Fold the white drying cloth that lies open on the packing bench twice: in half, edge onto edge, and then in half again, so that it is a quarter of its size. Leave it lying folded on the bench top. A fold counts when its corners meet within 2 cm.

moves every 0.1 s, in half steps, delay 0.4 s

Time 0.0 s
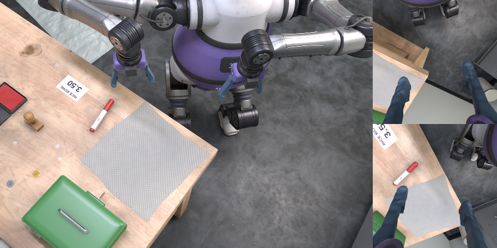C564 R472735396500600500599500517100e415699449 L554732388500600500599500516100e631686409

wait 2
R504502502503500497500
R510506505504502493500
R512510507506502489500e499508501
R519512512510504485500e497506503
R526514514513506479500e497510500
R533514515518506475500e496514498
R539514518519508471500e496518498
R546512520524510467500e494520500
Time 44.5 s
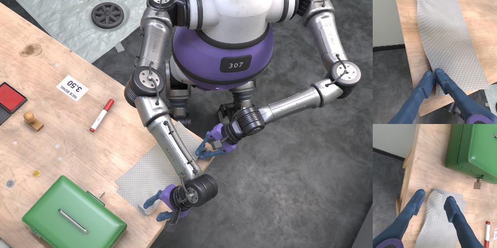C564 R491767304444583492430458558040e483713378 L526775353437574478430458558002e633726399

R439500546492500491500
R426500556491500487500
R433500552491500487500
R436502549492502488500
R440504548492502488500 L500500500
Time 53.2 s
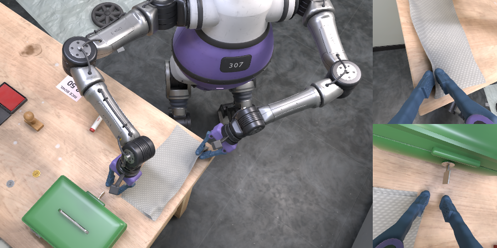C564 R459775324461589478425483564021e435713401 L526775353437574478430458558002e633726399

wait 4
R500490500
R503478497501500501519
R523468484503500503500
R549466470504498504500
R568472458504498504500
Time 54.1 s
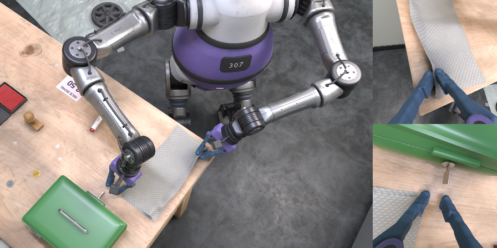C564 R459775324461589478425483564022e435713401 L526775353437574478430458558002e633726399

R575482454504500504500
R571492456503500506500
R565500461503500506500
R559502464503500503500e575498466
R553504466503500503500
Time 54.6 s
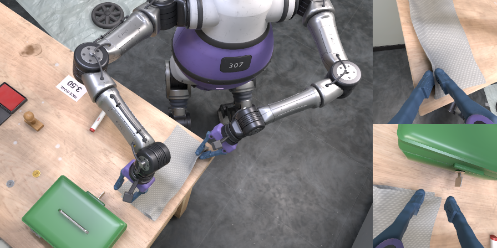C564 R470767317459589481425479563040e445710394 L526775353437574478430458558002e633726399

R533502480
hold
hold
hold
hold
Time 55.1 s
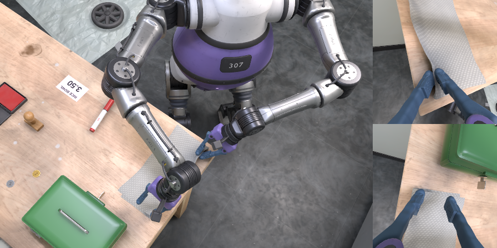C564 R487767307455588484426474562040e466710382 L526775353437574478430458558002e633726399

hold
hold
hold
hold
hold
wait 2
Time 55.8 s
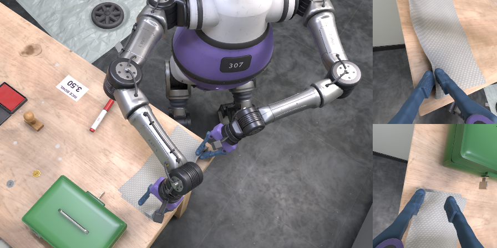C564 R487767307455588483426474562040e468710382 L526775353437574478430458558002e633726399

hold
hold
hold
hold
hold
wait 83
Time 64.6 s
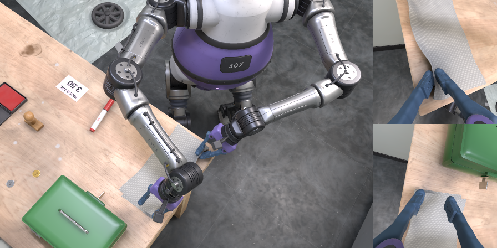C564 R487767307455588483426474562040e468710382 L526775353437574478430457558002e633726399

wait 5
R503504500498500486497
R507510502497502473500
R507514502495502466500
R507518502497502467500 L500500500
R506524500498502474500
R503528500498502483500
R500528500
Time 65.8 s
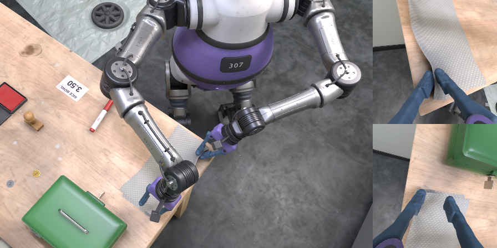C564 R488768307464592482425483563037e464711383 L526775353437574478430458558002e633726399

R500522500
R500512500
hold
hold
hold
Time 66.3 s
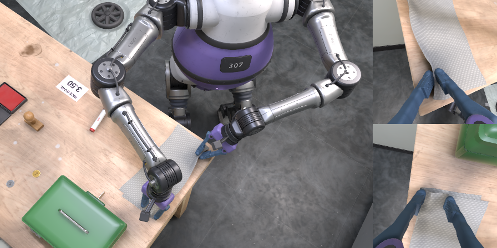C564 R489775307483597481424499565037e457716386 L526775353437574478430458558002e633726399

R501504499500500500492
R503504497500500500490
R504504496500500500490
R504504496
R503504497500500500490
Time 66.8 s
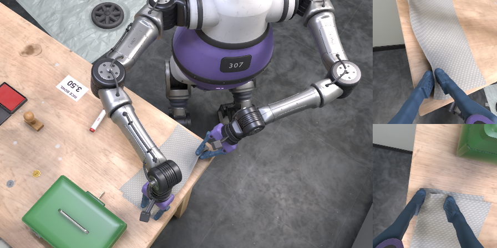C564 R489776307483597480424500565037e457716386 L526775353437574478430458558002e633726399

R503504497500500500490
R504504496500498500490
R504502496500498500490
R504502496500500500491
R504500496500500500495
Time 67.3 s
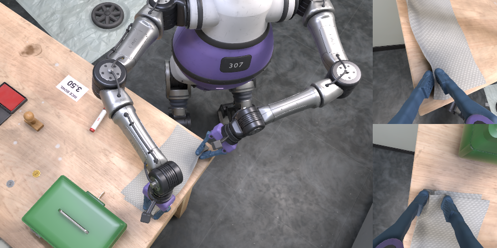C564 R490776306483597480424500565026e458716385 L526775353437574478430458558002e633726399

hold
hold
hold
hold
hold
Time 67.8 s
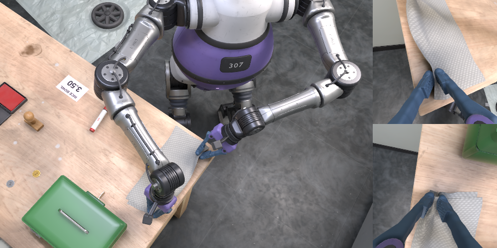C564 R491776305483597480423500564004e459716384 L526775353437574478430458558002e633726399

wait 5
R496502501500502500508
R493504504500502500515
R494504505500500500500
R494504505500500500508
R494504505
R494506505500500500508
R493504507
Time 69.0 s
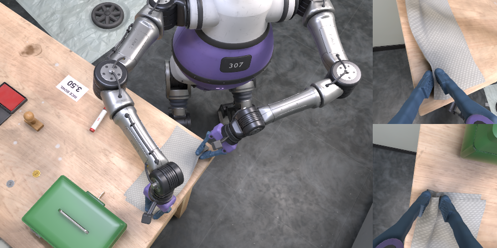C564 R490776306483597480424500565019e458716385 L526775353437574478430458558002e633726399

R491506505503500500508
R493504504
R494504505
hold
hold
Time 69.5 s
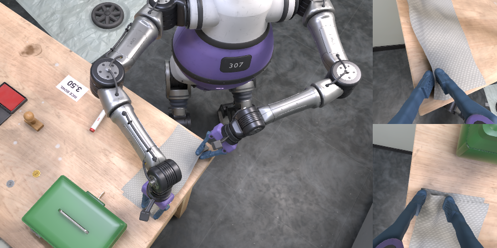C564 R489776307483596480424500565039e456716386 L526775353437574478430458558002e633726399

hold
hold
hold
hold
hold
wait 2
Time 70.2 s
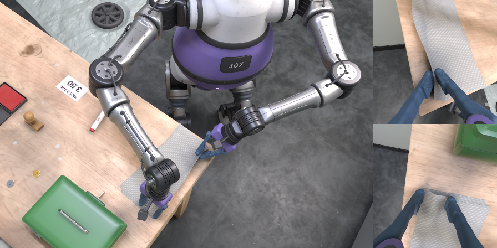C564 R488776308483597481424500565042e455716386 L526775353437574478430458558002e633726399

hold
hold
hold
hold
hold
R500502500
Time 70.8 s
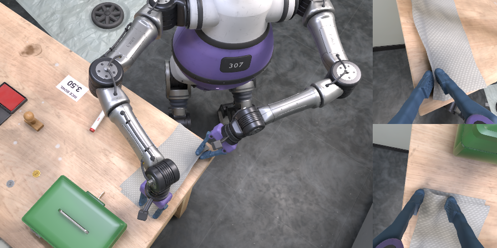C564 R488776308483597481424500565042e455716386 L526775353437574478430458558002e633726399

R500498500
R504498496
R510500493
R512500492e513492496
R510500490
R510500490
R512500492
hold
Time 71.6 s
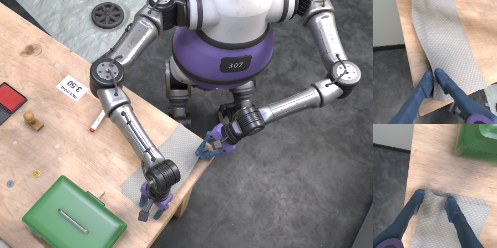C564 R489776307483597481424499565042e456716386 L526775353437574478430458558002e633726399

R501500499
hold
hold
hold
hold
